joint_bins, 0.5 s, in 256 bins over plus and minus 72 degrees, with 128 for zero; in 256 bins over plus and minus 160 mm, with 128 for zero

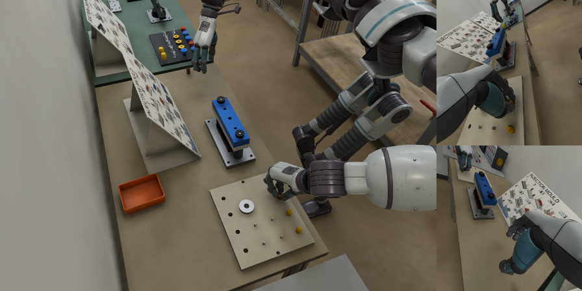R joints 107 61 -78 126 80 -58 11, 612 -123 140, 1 0 -100, 58 81 1, 67, tips 21 14 153, 33 102 155, 9 102 154. L joints 93 102 -83 122 115 -46 -52, 469 463 47, 0 0 -100, -54 84 0, 4, tips 21 -46 153, 34 -70 155, 8 -71 154. Torso joints 429. Base. Camera 755 941 885, -12 -64 -76, -98 18 0

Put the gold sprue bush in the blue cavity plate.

128 128 128 128 128 128 128 144 128 128 128 128 128 128 128 128 128 129 129 131 129 129 125 129 0 128 127 127 128 128 128 128 128 128 128 128 128 128
